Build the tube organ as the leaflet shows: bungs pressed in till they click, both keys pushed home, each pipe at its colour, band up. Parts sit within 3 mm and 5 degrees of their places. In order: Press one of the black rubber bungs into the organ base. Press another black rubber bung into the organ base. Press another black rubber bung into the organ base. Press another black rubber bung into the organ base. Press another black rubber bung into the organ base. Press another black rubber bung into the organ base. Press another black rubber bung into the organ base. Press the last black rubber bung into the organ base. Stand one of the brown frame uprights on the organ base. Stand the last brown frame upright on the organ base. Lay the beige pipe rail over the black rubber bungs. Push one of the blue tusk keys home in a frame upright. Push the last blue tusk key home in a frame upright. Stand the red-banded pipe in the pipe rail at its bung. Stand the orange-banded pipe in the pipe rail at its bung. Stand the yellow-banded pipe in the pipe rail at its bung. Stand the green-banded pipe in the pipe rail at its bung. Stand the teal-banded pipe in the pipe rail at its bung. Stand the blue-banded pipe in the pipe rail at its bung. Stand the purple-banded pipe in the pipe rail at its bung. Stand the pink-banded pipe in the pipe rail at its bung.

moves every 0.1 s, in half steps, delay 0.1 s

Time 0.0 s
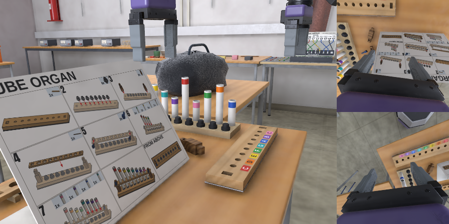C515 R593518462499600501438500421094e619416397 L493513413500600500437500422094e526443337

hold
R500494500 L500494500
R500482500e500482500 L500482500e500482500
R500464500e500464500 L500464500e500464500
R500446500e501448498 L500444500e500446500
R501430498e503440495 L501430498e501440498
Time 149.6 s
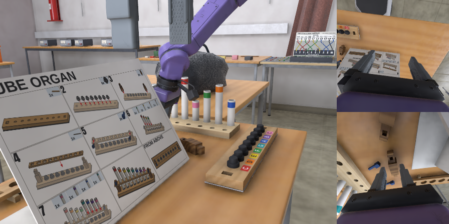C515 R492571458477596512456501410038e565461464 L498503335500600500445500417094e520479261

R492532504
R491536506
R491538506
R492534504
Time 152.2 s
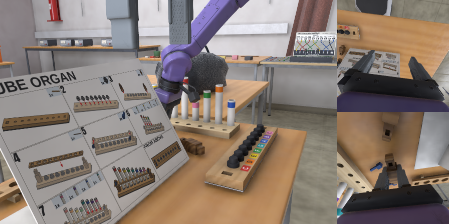C515 R494570460475596512453499412025e566461465 L498503335500600500445500417094e520479261

R552458502482536512500
R552470499481538514500
R550474498480540515500
R550478501480540515500
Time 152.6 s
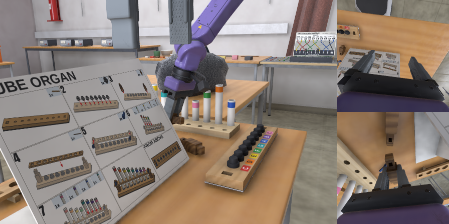C515 R502564460471595508438488422025e572450470 L498503335500600500445500417094e520479261

R550478501480540515500
R553480500478540514500
R552478499478540514500
R552478499478540514500
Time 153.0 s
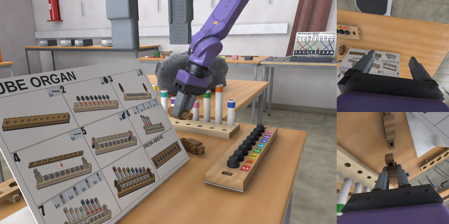C515 R510560460463593505424473441025e580444476 L498503335500600500445500417094e520479261

R552478499480540515500
R549478500480540515500
R549478500480540515500
R548478501480540515500
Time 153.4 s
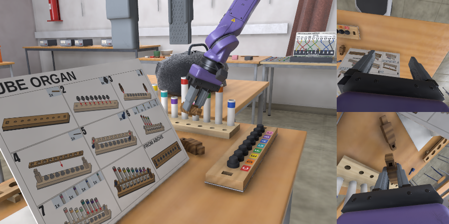C515 R517557460458591503417463459025e588443482 L498503335500600500445500417094e520479261

R549478500480540515500
R550478501480540515500
R550478501480540515500
R547482503483538515500
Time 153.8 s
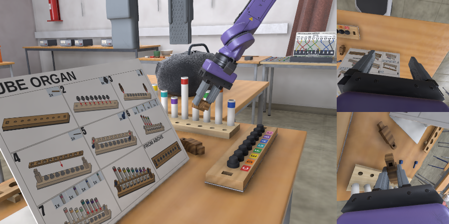C515 R524554461452588503414453482025e602447490 L498503335500600500445500417094e520479261

R539484503484532513500
R532488503488526511500
R524490500490520508500
R517494500
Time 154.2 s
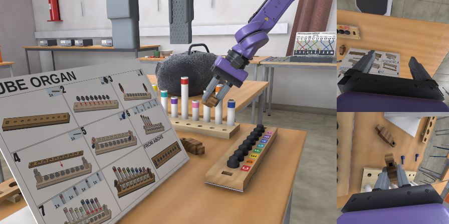C515 R531551461447584505416446501025e615452494 L498503335500600500445500417094e520479261

hold
hold
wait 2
R503500502498504503500
R508500503494508505500
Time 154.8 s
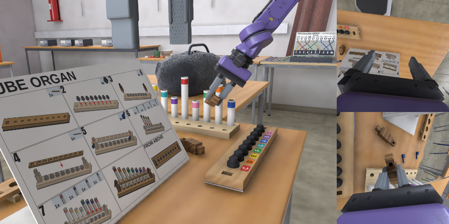C515 R532551461446584505416445505025e618453495 L498503335500600500445500417094e520479261

R513500502488514511500
R518500503483518515500
R525502503479524520500
R531504504475528522500
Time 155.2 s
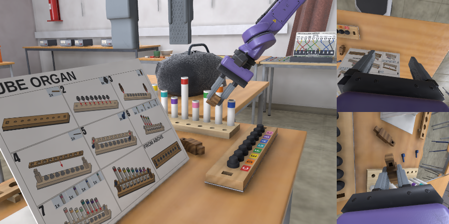C515 R533551461443582504419442512025e623456496 L498503335500600500445500417094e520479261

R535504505473532525500
R538502505472534527500
R537502506472534527500
R537500506472534527500
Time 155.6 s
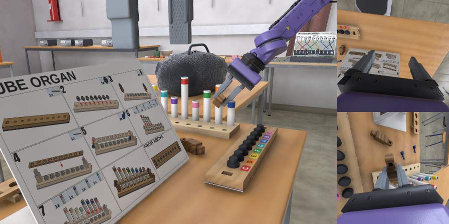C515 R538551462434575503430436533025e636465496 L498503335500600500445500417094e520479261

R537500506471534524500
R538500505470534526500
R537502506470534526500
R536504508472534527500
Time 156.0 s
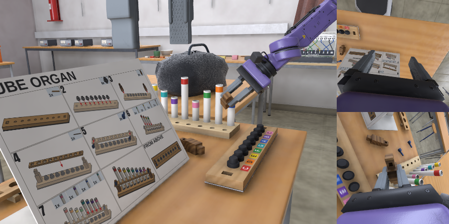C515 R544551463425566505446435554025e649470493 L498503335500600500445500417094e520479261

R536502508472534527500
R536502508472534527500
R536500508470534526500
R537500506470532526500
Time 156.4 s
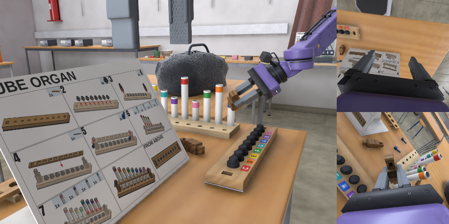C515 R550551464417555511469439573025e657472489 L498503335500600500445500417094e520479261

R537500506470532526500
R539500507472534527500
R538498509472534527500
R538498512472534527500
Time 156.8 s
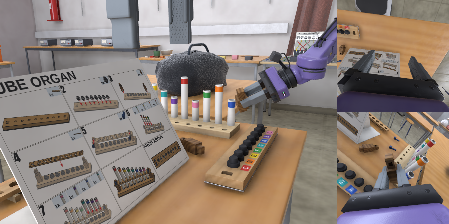C515 R555551466414548517488448584025e659472488 L498503335500600500445500417094e520479261

R539498510472534527500
R540500508470534526500
R540502508470534526500
R540504508470534526500
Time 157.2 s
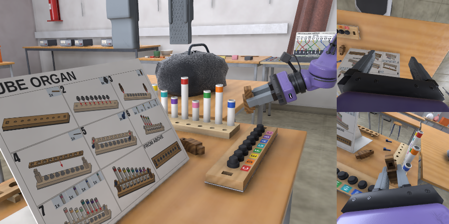C515 R561551467412539526510461592025e660473487 L498503335500600500445500417094e520479261

R541504511472534527500
R542504510472534527500
R539506510473534525500
R539510507473532525500
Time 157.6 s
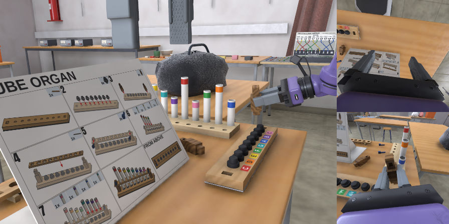C515 R567552469413532537531479593025e659474488 L498503335500600500445500417094e520479261

R533524508476528520500
R528540509481522516500
R520548509488514511500
R513548506494508505500
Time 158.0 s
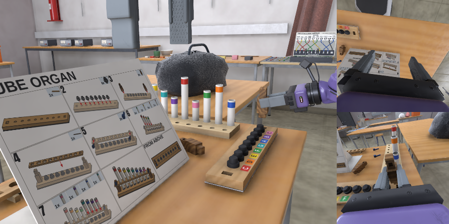C515 R573555470415527546547495588025e654478489 L498503335500600500445500417094e520479261

R507534505
hold
hold
R500502500
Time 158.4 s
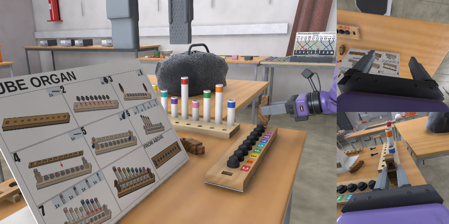C515 R574561471416526548550499587025e649482490 L498503335500600500445500417094e520479261

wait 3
R500502500
R501504503
R501508503
R499510504
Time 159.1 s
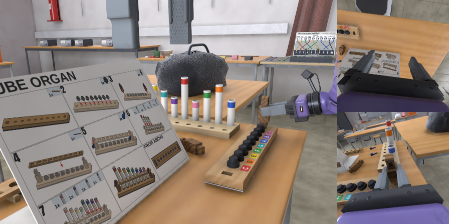C515 R574561471416527548550499587025e649483490 L498503335500600500445500417094e520479261

R498510503e499506497
R499510502
R500510500
R502512501
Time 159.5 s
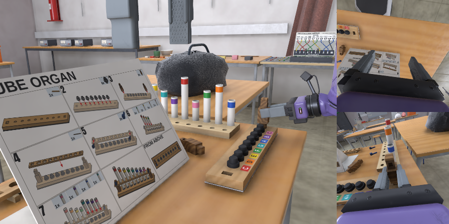C515 R574563472416526548550499587025e648484490 L498503335500600500445500417094e520479261

R502512501
R501512503
R501512503
R502512501
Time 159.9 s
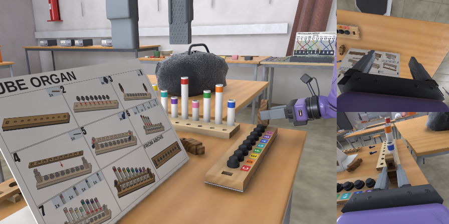C515 R574564472416526548550499587025e647485490 L498503335500600500445500417094e520479260

R502512501
R503510499
hold
hold
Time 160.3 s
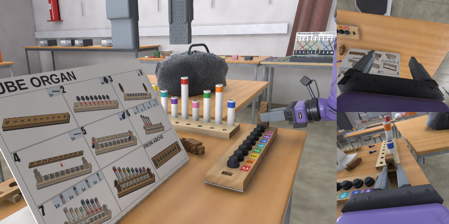C515 R574566472416526548550499587025e646486490 L498503335500600500445500417094e520479260

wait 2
R502502501
R502506501
R502508501
R502510501
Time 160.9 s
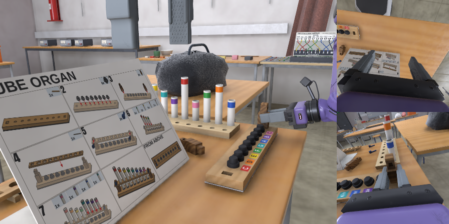C515 R574567472416526548550499587025e645486490 L498503335500600500445500417094e520479260

R502512501
hold
hold
R502512501498500496500
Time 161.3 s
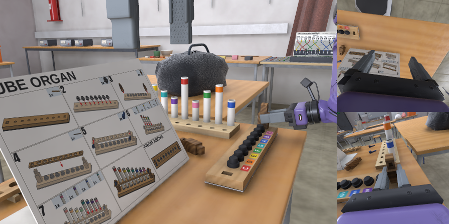C515 R574567472416525548550499587025e645487490 L498503335500600501445500417094e520479261

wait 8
R502510501
hold
R500508500
R500506500
hold
hold
hold
hold
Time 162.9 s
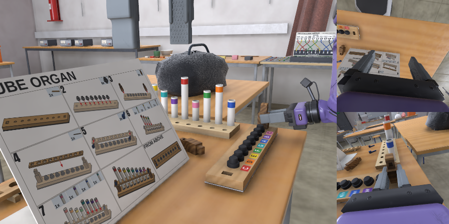C515 R574567472416526548550499587025e645487490 L498503335500600500445500417094e520479261

R500502500
R500500500
hold
R500498500
R500496500
R502496501
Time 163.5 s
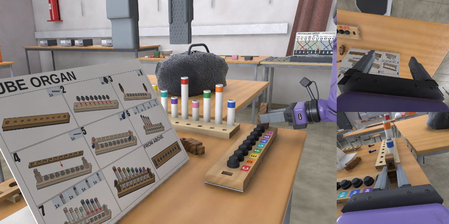C515 R574567472417527548550499587025e645486490 L498503335500600500445500417094e520479261

R502494501
hold
R503494499
hold
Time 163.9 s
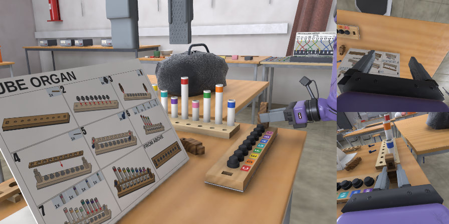C515 R574566472417527548550499587025e646486490 L498503335500600500445500417094e520479261

hold
hold
R503492499
R500488500
R500486500
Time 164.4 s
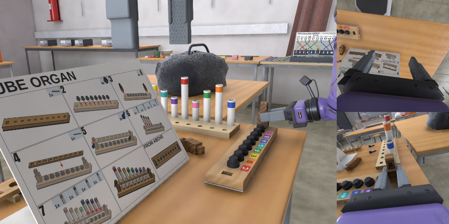C515 R574566472417527548550499587025e646486490 L498503335500600500445500417094e520479260

R500484500
R500484500
R499484502
hold
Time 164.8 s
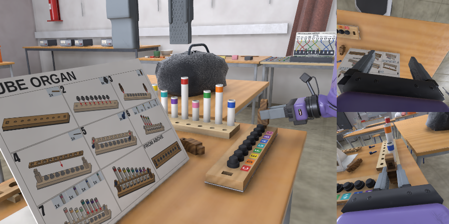C515 R574563472417527548550499587025e648484490 L498503335500600500445500417094e520479261

hold
hold
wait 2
R500502500
R500504500
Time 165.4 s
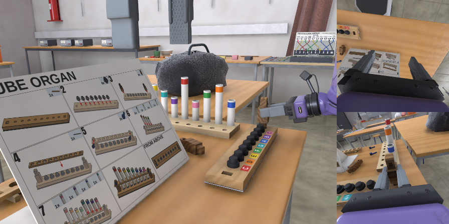C515 R574562472417527548550499587025e649483490 L498503335500600500445500417094e520479261

R500506500
R500506500
R500506500
R501506498
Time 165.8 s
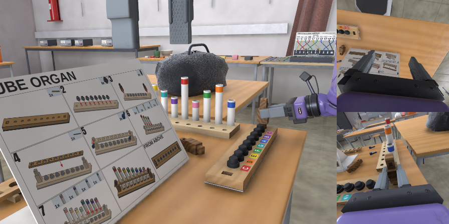C515 R574563472417527548550499587025e648483490 L498503335500600500445500417094e520479260

hold
hold
hold
hold
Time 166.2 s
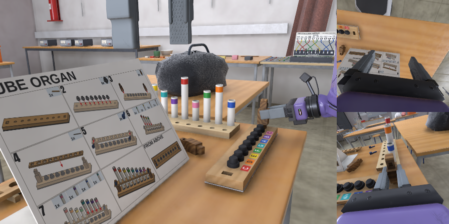C515 R574564472417527548550499587025e648484490 L498503335500600500445500417094e520479260

R500502500
R500504500
R500506500
R500506500
R500506500
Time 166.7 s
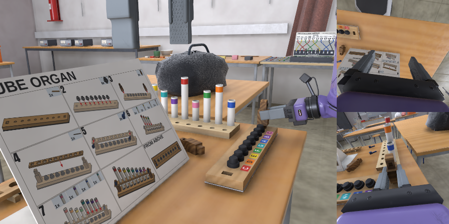C515 R574564472417527548550499587025e647485490 L498503335500600500445500417094e520479260

hold
R500506500
hold
R500506500
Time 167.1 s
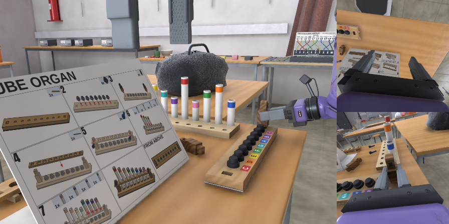C515 R574565472417527548550499587025e646485490 L498503335500600500445500417094e520479261

R500506500
R500506500
R500506500
hold
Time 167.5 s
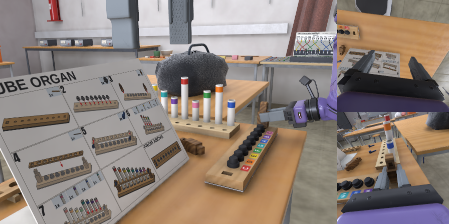C515 R574566472417527548550499587025e646486490 L498503335500600500445500417094e520479260

R500506500
hold
R500506500
R499506502
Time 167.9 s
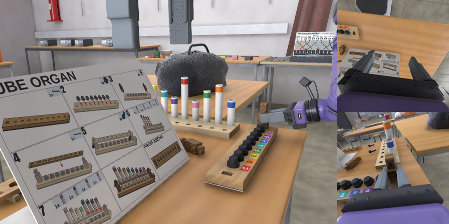C515 R574567472417527548550499587025e645486490 L498503335500600500445500417094e520479260

hold
R499506502
hold
hold
hold
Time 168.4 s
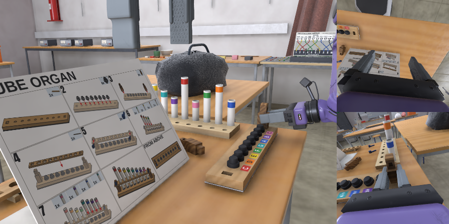C515 R574567472416526548550499587025e645487490 L498503335500600500445500417094e520479261

R499504502
R498504503
hold
R499506504
R501506503
R502504501
hold
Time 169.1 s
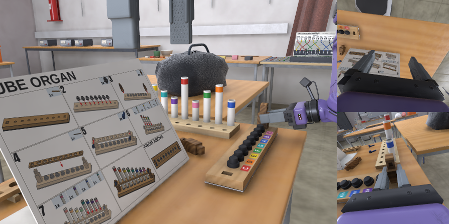C515 R574567472416526548550499587025e645487490 L498503335500600500445500417094e520479261

hold
R500506500
R498506499
hold
R498504499
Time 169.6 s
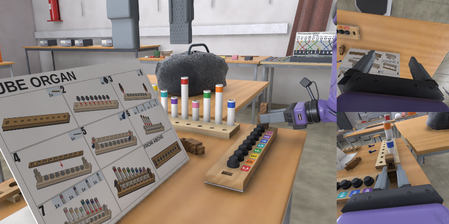C515 R574567472416526548550499587025e644487490 L498503335500600500445500417094e520479260

R496504499
R494504501
hold
R496506502
